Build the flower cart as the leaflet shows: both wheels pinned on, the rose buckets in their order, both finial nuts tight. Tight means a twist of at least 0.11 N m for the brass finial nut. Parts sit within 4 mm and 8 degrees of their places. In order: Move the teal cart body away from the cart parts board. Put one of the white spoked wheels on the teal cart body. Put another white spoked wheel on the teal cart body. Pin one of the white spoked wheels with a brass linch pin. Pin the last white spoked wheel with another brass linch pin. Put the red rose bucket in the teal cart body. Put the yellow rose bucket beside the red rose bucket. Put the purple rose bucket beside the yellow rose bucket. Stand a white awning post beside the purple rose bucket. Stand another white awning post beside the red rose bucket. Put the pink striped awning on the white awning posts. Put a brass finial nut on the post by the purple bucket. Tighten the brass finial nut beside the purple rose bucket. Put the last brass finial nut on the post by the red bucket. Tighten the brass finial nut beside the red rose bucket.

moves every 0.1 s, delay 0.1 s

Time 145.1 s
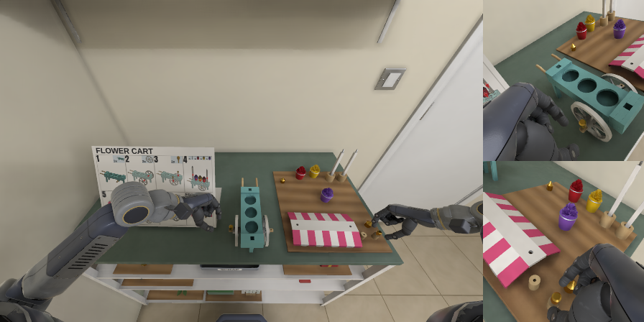C541 R618638319466593485459500591017t515524624i515569625m506544575r490540566l478539560e613605238 L479617315536591482456500410014t515474624i515432626m507456574r490460566l478460559e389606263 E500541

R499503499
R499502499
R499501499
R499500499
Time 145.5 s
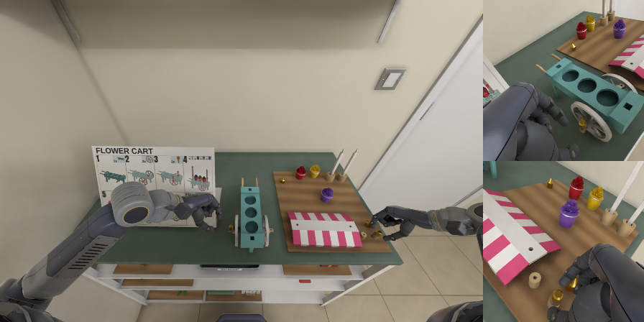C541 R618640319466593485459500591017t515524624i515569625m506544575r490540566l478539560e612606238 L479617315536591482456500410014t515474624i515432626m507456574r490460566l478460559e389606263 E500541

hold
hold
Rt500505500i500495500
hold
Rt500505500i500495500
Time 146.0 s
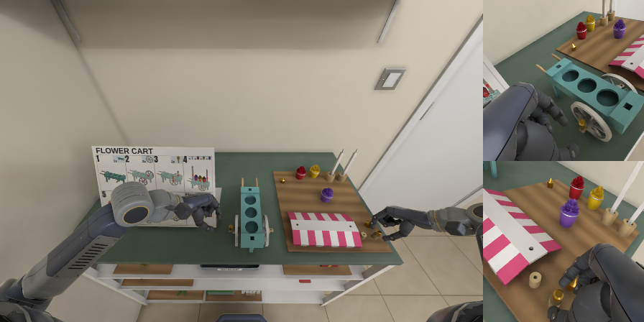C541 R618640319466593485459500591014t515526624i515567626m506544575r490540566l478539560e612606238 L479617315536591482456500410014t515474624i515432626m507456574r490460566l478460559e389606263 E500541

Rt500504500i500495500
Rt500503500i500495500
Rt500503500i500495500
Rt500504500i501494500
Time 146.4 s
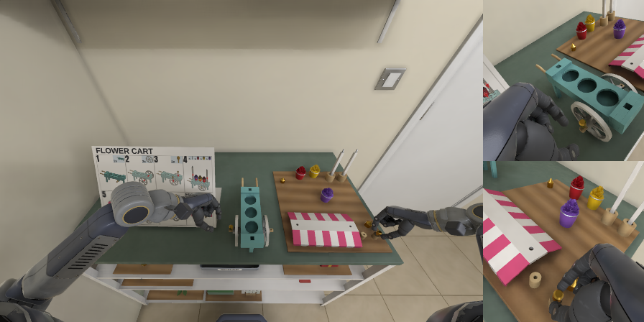C541 R618640319466593485459500591006t515531624i515561626m506544575r490540566l478539560e612606238 L479617315536591482456500410014t515474624i515432626m507456574r490460566l478460559e389606263 E500541

Ri501494500
Rt500501500i500498499
Rt500505498i500494497m500500499r500500499l500500499
Rt501510497i502491496m500500497r500500497l501500497
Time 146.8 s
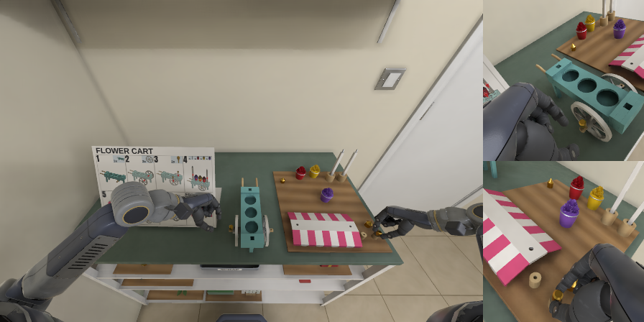C541 R618640319466593485459500591004t515532625i516558626m506544575r490540566l478539560e612606238 L479617315536591482456500410014t515474624i515432626m507456574r490460566l478460559e389605263 E500541

hold
Rm500500497r500500497l501501497
Ri501491497m500500497r500500497l501501497
Rm500500497r500500497
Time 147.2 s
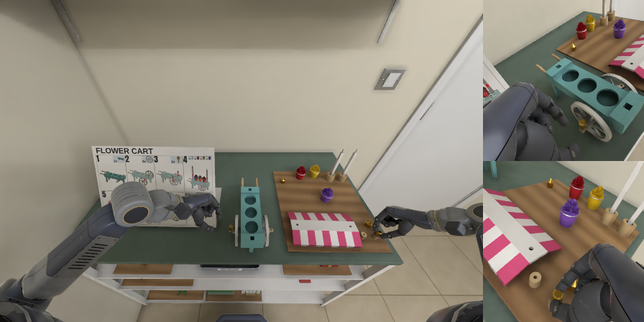C541 R618640319466593485459500591002t515533624i517557625m507544571r490540563l479539556e612606238 L479617315536591482456500410014t515474624i515432626m507456574r490460566l478460559e389606263 E500541

Rm500500497r500500497l500500498
hold
Rm500500497r500501497l500500498
R499498499
R499497499
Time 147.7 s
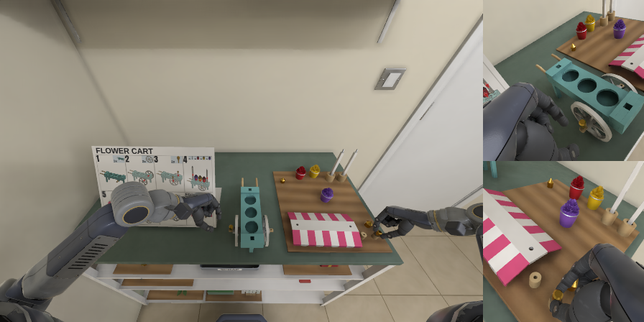C541 R618640319466593485459500591002t515533624i516557625m507544568r490540560l479540554e612606238 L479617315536591482456500410014t515474624i515432626m507456574r490460566l478460559e389606263 E500541

R500495499m500500497r499501498l500501499
R500493499e503495499
R499491499
R499490499m500501499r500501499l500501499
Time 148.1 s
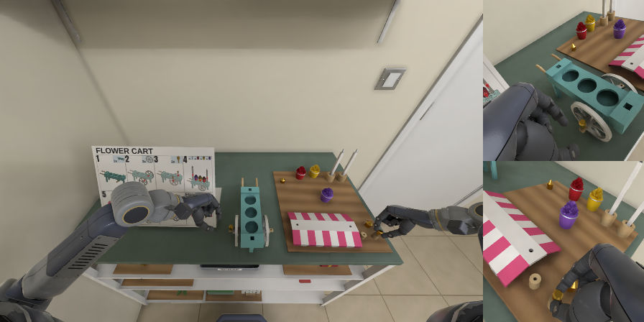C541 R618639319466593485459500591002t515533624i516557625m507544564r490541557l479541552e613605238 L479617315536591482456500410014t515474624i515432626m507456574r490460566l478460559e389606263 E500541

R499490499 L499500499
R499489499
R499487499
R498485499
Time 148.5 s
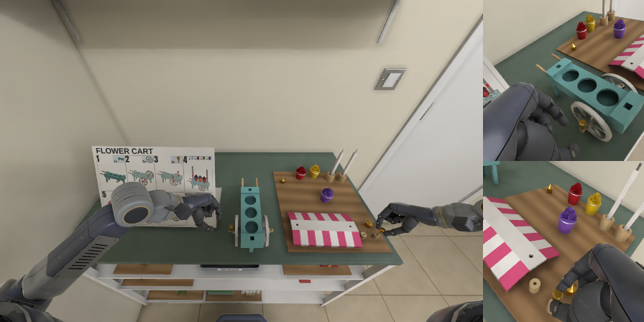C541 R617635319466593485459500591003t515533624i516557625m507545563r490542556l478542551e614604238 L479617315536591482456500410014t515474624i515432626m507456574r490460566l478460559e389606263 E500541

R497484499
R497486499
R497489499
R497493499
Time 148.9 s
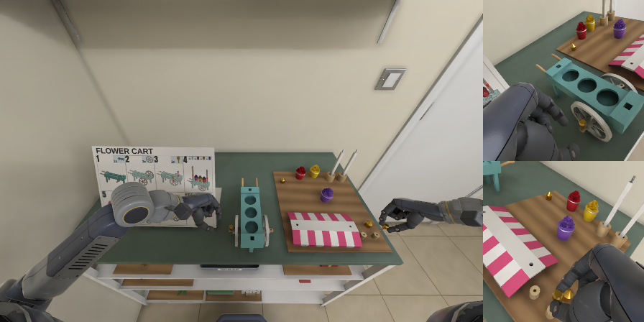C541 R617628319466593485459500591003t515533624i516557625m507545563r490542556l478542551e615602238 L479617315536591482456500410014t515474624i515432626m507456574r490460566l478460559e389606263 E500541

R498496499t502510497i501492498r500501500
hold
hold
hold
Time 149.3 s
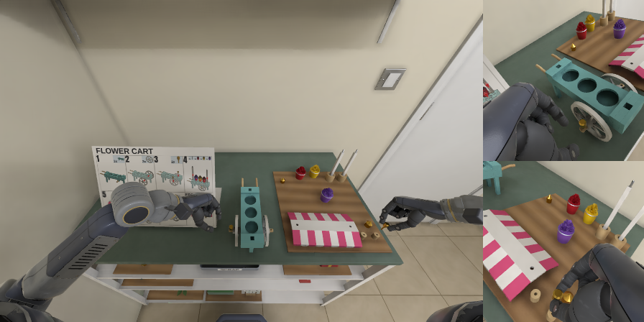C541 R616627319466593485459500591003t516533624i516557625m507545563r490543556l478542551e615602238 L479617315536591482456500410014t515474624i515432626m507456574r490460566l478460559e389606263 E500541

R491497499e500499497
R482494500500501500500
R474492499500502500500
R469491499500502500500
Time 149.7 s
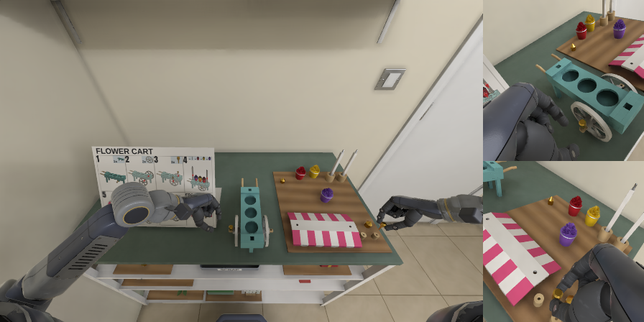C541 R612626319466593485460500592002t516534624i516558626m507545563r490543556l478542551e614602237 L479617315536592482456500410014t515474624i515432626m507456574r490460566l478460559e389606263 E500541

R465491500
R463491500500502500500e496507496
R462492500
R461493500500502500500
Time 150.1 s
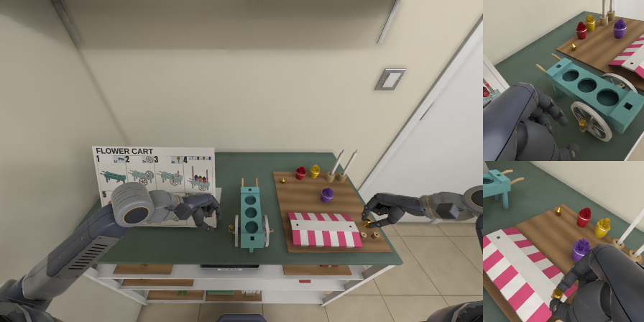C541 R598622319466593486462500593002t516534624i516558626m507545563r490543556l478542551e612605235 L479617315536591482456500410014t515474624i515432626m507456574r490460566l478460559e389606263 E500541

R461495500501502501500t500508497i502490496
R461497499501502501500e493508500
R460499499500502501500
R459501500501502501500
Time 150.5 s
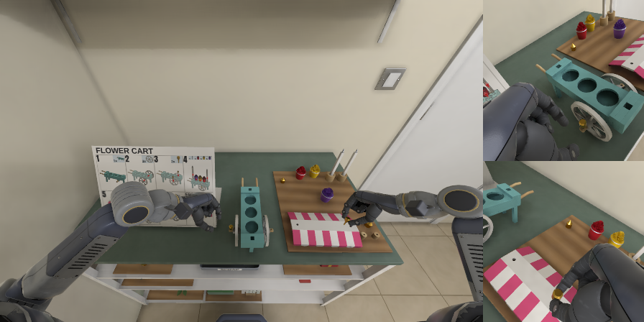C541 R580620320465593487465500594002t516533624i516557625m507545563r490543556l478542551e609609235 L479617315536591482456500410014t515474624i515432626m507456574r490460566l478460559e389605263 E500541

R457501501501503501500i501492498
R456500501501503501500e493508507
R457500500501502501500
R458500500501502501500
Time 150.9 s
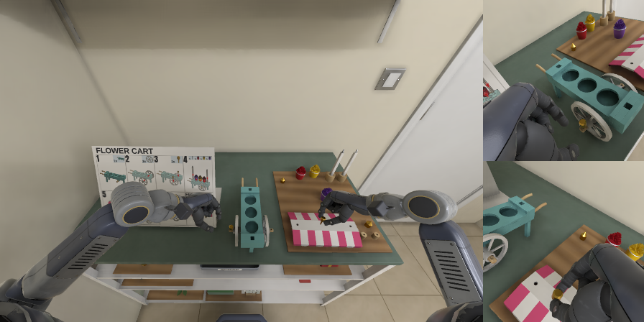C541 R562620320463592489469499595002t516533623i516557626m507545563r490543556l478542551e606614237 L479617315536591482456500410014t515474624i515432626m507456574r490460566l478460559e389606263 E500541

R459500500501502501500
R461500500501502501500
R466499499501502501500e495504514
R470499499
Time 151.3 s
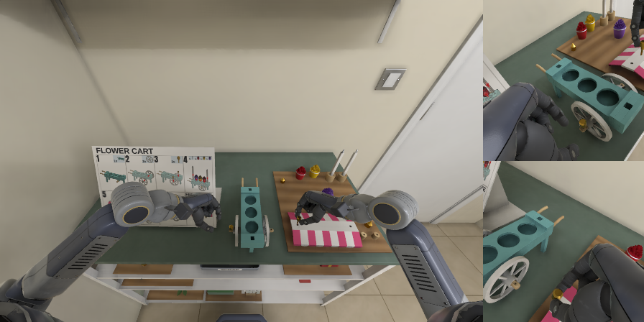C541 R543621321462592491472497596002t516534623i516557626m507545563r490543556l478542551e602617243 L479617315536591482456500410014t515474624i515432626m507456574r490460566l478460559e389606263 E500541

R473501499
R476502499
R480505498
R483508498
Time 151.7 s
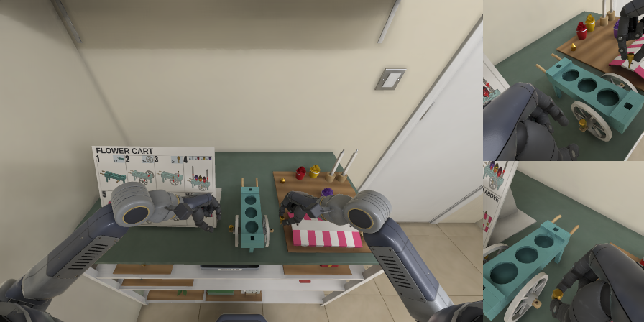C541 R531621321461592492473497596002t516534623i516557626m507545563r490543556l478542551e600618249 L479617315536591482456500410014t515474624i515432626m507456574r490460566l478460559e389606263 E500541

R488509499
R493509499501500500500
R497508499
R498506500
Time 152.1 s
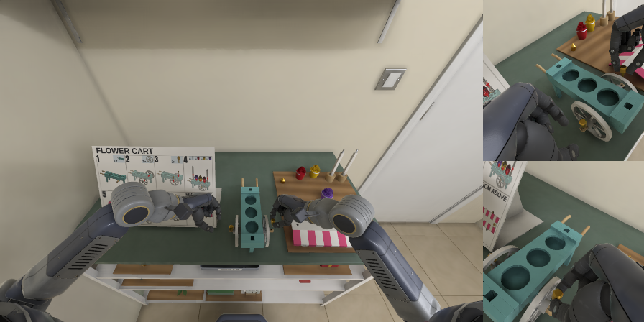C541 R526625321461592493473496596002t516534623i516557626m507545563r490543556l478542551e597621250 L479617315536591482456500410014t515474624i515432626m507456574r490460566l478460559e389606263 E500541

R499504499t500508498i501491496e501500498
R500503499
hold
hold
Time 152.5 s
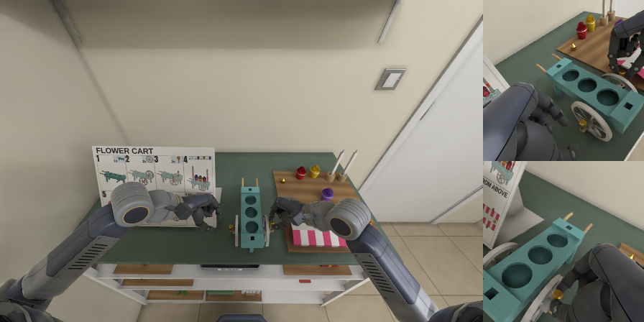C541 R525627321461592493473496596003t516533624i516557625m507545563r490543556l478542551e597622248 L479617315536591482456500410014t515474624i515432626m507456574r490460566l478460559e389606263 E500541

hold
hold
R501500499
hold
hold
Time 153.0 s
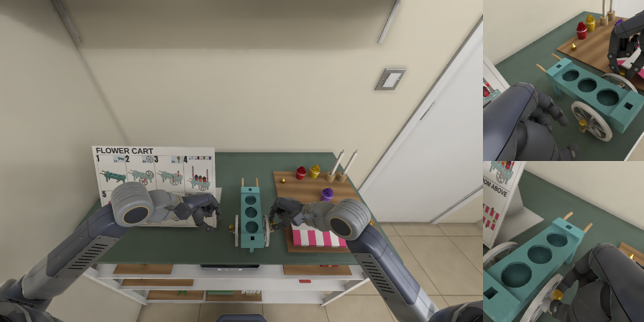C541 R525628321461592493473496596003t515533624i516556625m507545563r490543556l478542551e597622248 L479617315536591482456500410014t515474624i515432626m507456574r490460566l478460559e389606263 E500541

hold
R501500499
R501500499499500500500
R500500499498500500500
R500500499498500499500t501510498i501492498
R500501498498500499500
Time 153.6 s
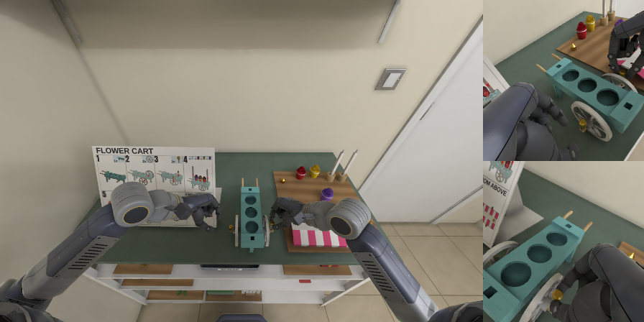C541 R525628321461592491473497596003t515533624i516556625m507545563r490543556l478542551e597621249 L479617315536591482456500410014t515474624i515432626m507456574r490460566l478460559e389606263 E500541

R500502498
R500501499499500500500
R501500499
hold
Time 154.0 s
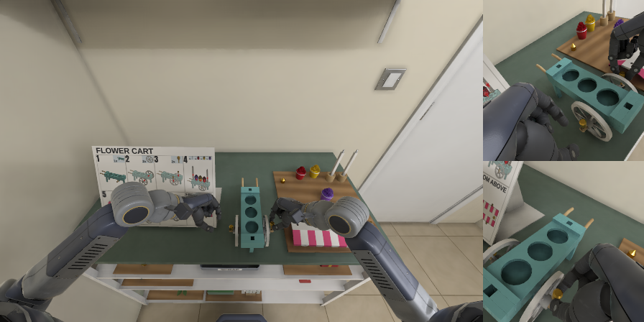C541 R525628321462592489473500596002t516534624i516558626m507545563r490543556l478542551e597621250 L479617315536591482456500410014t515474624i515432626m507456574r490460566l478460559e389606263 E500541

R500500499
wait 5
R500500499
hold
R500500499
R500501499
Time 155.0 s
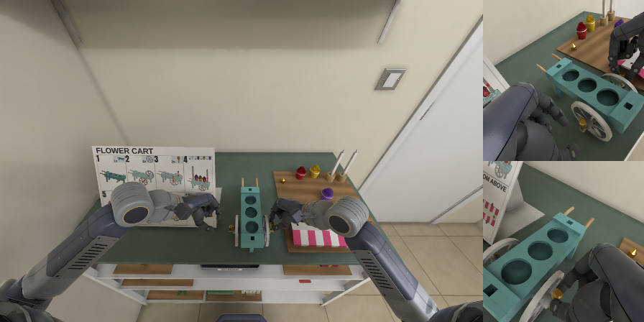C541 R525629321462592489473500596002t516534624i516558626m507545563r490543556l478542551e597621249 L479617315536591482456500410014t515474624i515432626m507456574r490460566l478460559e389606263 E500541

R500502499
R500503499
R500503499
R500503499
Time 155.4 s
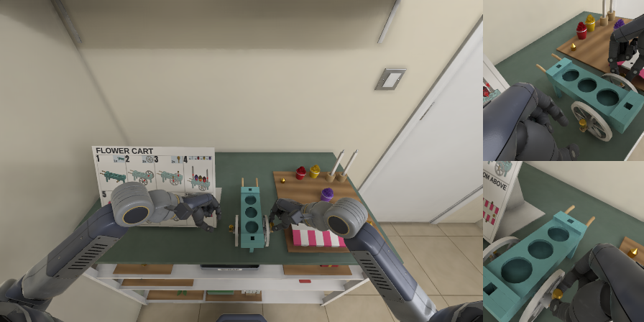C541 R525630320462592489473500596002t516534624i516558626m507545563r490543556l478542551e597622249 L479617315536591482456500410014t515474624i515432626m507456574r490460566l478460559e389606263 E500541

R500502499
R500501499
hold
hold
hold
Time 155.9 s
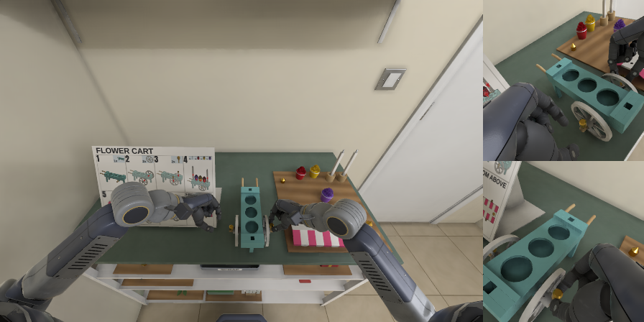C541 R525631320462592489473500596002t516534624i516558626m507545563r490543556l478542551e596622248 L479617315536591482456500410014t515474624i515432626m507456574r490460566l478460559e389606263 E500541

R500501499
R500502499500501500500
hold
R500501499500501500500
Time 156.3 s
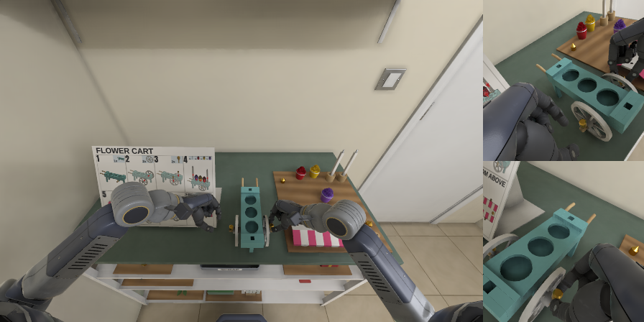C541 R525632320462592489474500596002t516534624i516558626m507545563r490543556l478542551e596622247 L479617315536591482456500410014t515474624i515432626m507456574r490460566l478460559e389606263 E500541

R500502498500502500500
R500502498
R500502499500501500500
R501503499500502500500
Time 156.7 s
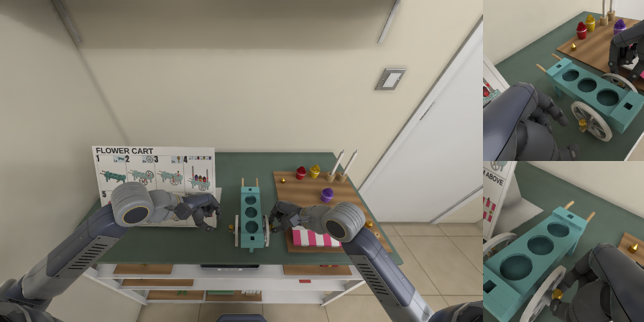C541 R525633320462592490475500597002t516534624i516558626m507545563r490543556l478542551e595623246 L479617315536591482456500410014t515474624i515432626m507456574r490460566l478460559e389606263 E500541

R501503499
R500502499500501500500
hold
R500501499
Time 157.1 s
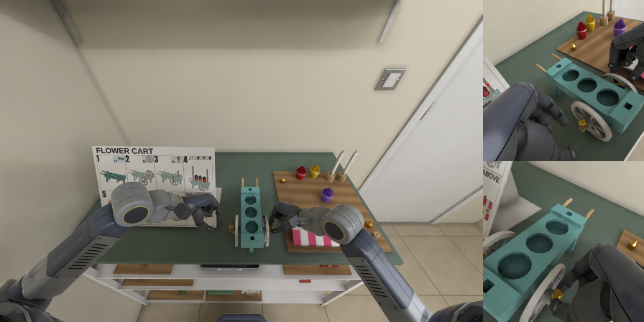C541 R525634320462592491478501597002t516534624i516558626m507545563r490543556l478542551e594624245 L479617315536591482456500410014t515474624i515432626m507456574r490460566l478460559e389606263 E500541

hold
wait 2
Rt500504499i501495499
Rt500499500i500499500
Rt500498500i500501500
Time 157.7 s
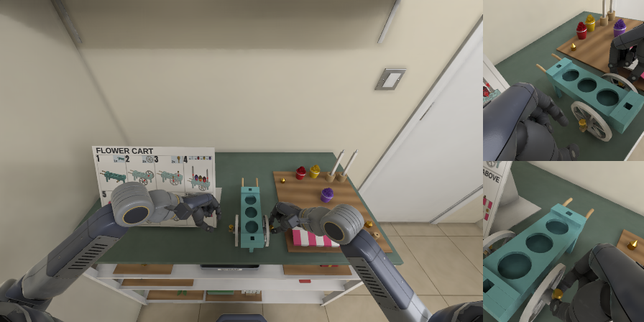C541 R525634320462592491478501597002t516534624i516558626m507545563r490543556l478542551e594624245 L479617315536591482456500410014t515474624i515432626m507456574r490460566l478460559e389606263 E500541

Rt500497500i500503500
Rt500497500i499504500
Rt500493500i499509500m500500502r500499502l500499501
Rt500496500m500499506r500500504l501497503
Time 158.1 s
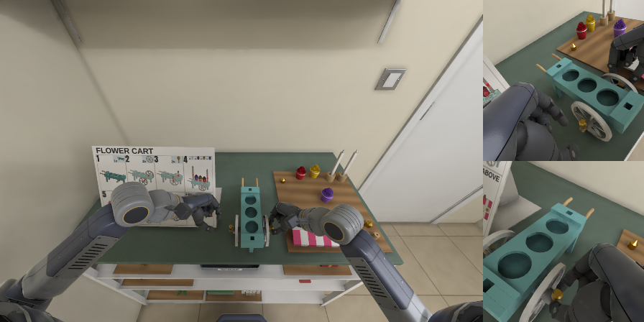C541 R525634320462592490478501597007t516531624i516561626m507545563r490543556l478542551e594624245 L479617315536591482456500410014t515474624i515432626m507456574r490460566l478460559e389606263 E500541

Ri500505499m500499504r500499504l500498505
Rm499499507r500497504
Rr500497504l500500502
Rm500500505r500498504l501500502
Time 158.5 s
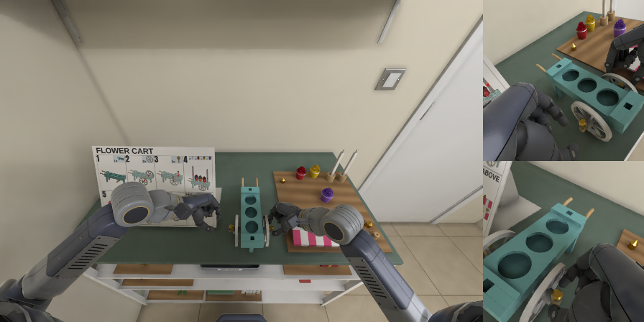C541 R525634320462592490478501597014t515527624i515568625m507544569r490541561l478539555e594624245 L479617315536591482456500410014t515474624i515432626m507456574r490460566l478460559e389606263 E500541

Ri500499500r500500502
Rm500500502r500500502l500500502
Rl500500502
Rr500501502
R500499499l500500502
R501498499
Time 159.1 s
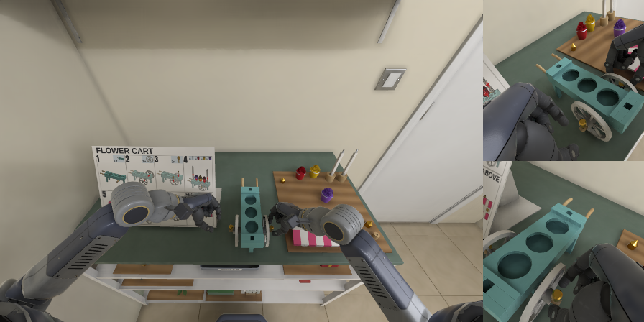C541 R525634320462592490478501597013t515527624i515567625m506543574r490540565l479539559e594624245 L479617315536591482456500410014t515474624i515432626m507456574r490460566l478460559e389606263 E500541

R501496499
R502495499
R503493499
R504491499
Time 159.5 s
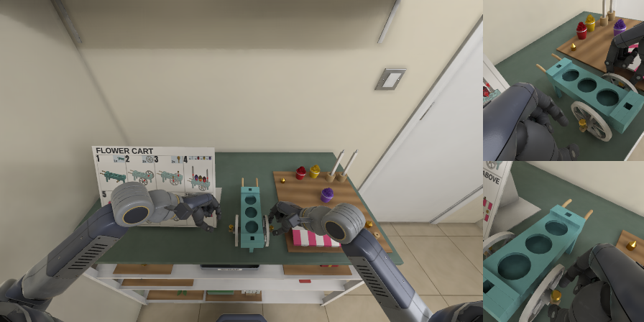C541 R526633320462592490478501597013t515527624i515567625m506543574r490540566l478539560e594623245 L479617315536591482456500410014t515474624i515432626m507456574r490460566l478460559e389606263 E500541

R505490500
R507488501
R508485502
R510484503
